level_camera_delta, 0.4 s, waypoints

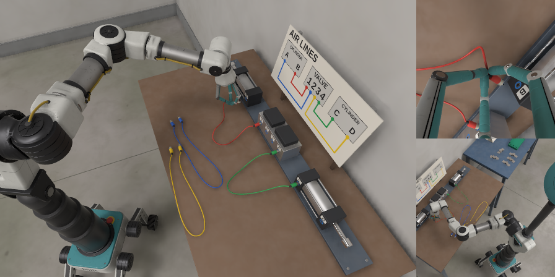R 61 901 819, 15 99 4, 89 -16 42, 0, tips 0 -2 199, 8 7 199, -5 1 197. Base. Camera 968, -3 82 57, 100 4 0

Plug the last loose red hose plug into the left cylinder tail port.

R516512513501496500500t500509496i488491495m508498497 B500500500
